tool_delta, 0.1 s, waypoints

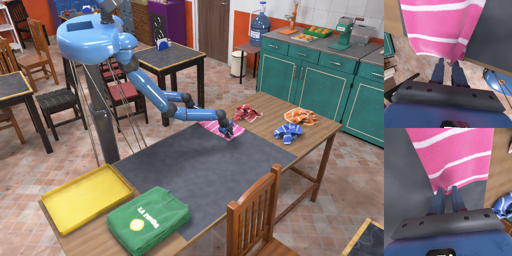R 220 1149 1608, 34 90 27, 69 -44 58, 22. L 0 1153 1857, 32 90 29, -69 43 -58, 22. Base. Camera 1981, -2 56 83, 100 3 0

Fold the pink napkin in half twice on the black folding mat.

R500505500499500500500 L500495500501500500500 B500500500
